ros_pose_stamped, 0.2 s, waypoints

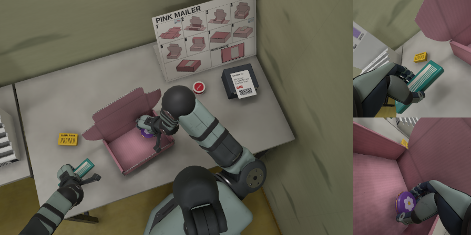R 446 -119 843, 0 1 -100, 94 33 0, 52, tips 13 3 105, 17 68 105, 4 68 105, -11 61 102. L 469 191 904, 0 -10 -99, -100 -4 0, 35, tips 13 -15 104, 17 -62 105, 4 -62 105, -10 -62 102. Base. Camera 75 55 2143, 24 -22 -95, -66 -75 0
right_pose: {position: {x: 0.4463, y: -0.1194, z: 0.8426}, orientation: {x: -0.577, y: -0.817, z: -0.002, w: 0.003}}
right_gripper: {position: 0.0517}
right_thumb: {thumb_x: 0.0128, thumb_y: 0.0035, thumb_z: 0.1046}
right_index: {index_x: 0.0175, index_y: 0.0676, index_z: 0.1054}
right_middle: {middle_x: 0.0038, middle_y: 0.0680, middle_z: 0.1055}
right_ring: {ring_x: -0.0108, ring_y: 0.0612, ring_z: 0.1023}
left_pose: {position: {x: 0.4691, y: 0.1907, z: 0.9043}, orientation: {x: 0.721, y: -0.692, z: 0.037, w: 0.036}}
left_gripper: {position: 0.0351}
left_thumb: {thumb_x: 0.0129, thumb_y: -0.0145, thumb_z: 0.1042}
left_index: {index_x: 0.0171, index_y: -0.0623, index_z: 0.1054}
left_middle: {middle_x: 0.0036, middle_y: -0.0622, middle_z: 0.1051}
left_ring: {ring_x: -0.0103, ring_y: -0.0619, ring_z: 0.1016}
base: {forward: 0.0000, left: 0.0000, turn_left: 0.000}

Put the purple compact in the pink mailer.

right_pose: {position: {x: 0.4444, y: -0.1191, z: 0.8241}, orientation: {x: -0.577, y: -0.817, z: -0.002, w: 0.002}}
right_gripper: {position: 0.0375}
right_thumb: {thumb_x: 0.0135, thumb_y: 0.0206, thumb_z: 0.1037}
right_index: {index_x: 0.0169, index_y: 0.0541, index_z: 0.1035}
right_middle: {middle_x: 0.0035, middle_y: 0.0640, middle_z: 0.1043}
right_ring: {ring_x: -0.0107, ring_y: 0.0610, ring_z: 0.1023}
left_pose: {position: {x: 0.4598, y: 0.1856, z: 0.9055}, orientation: {x: 0.708, y: -0.704, z: 0.036, w: 0.038}}
left_gripper: {position: 0.0201}
left_thumb: {thumb_x: 0.0134, thumb_y: -0.0294, thumb_z: 0.1012}
left_index: {index_x: 0.0177, index_y: -0.0538, index_z: 0.1034}
left_middle: {middle_x: 0.0040, middle_y: -0.0581, middle_z: 0.1041}
left_ring: {ring_x: -0.0098, ring_y: -0.0588, ring_z: 0.1015}
base: {forward: -0.0002, left: 0.0003, turn_left: 0.000}
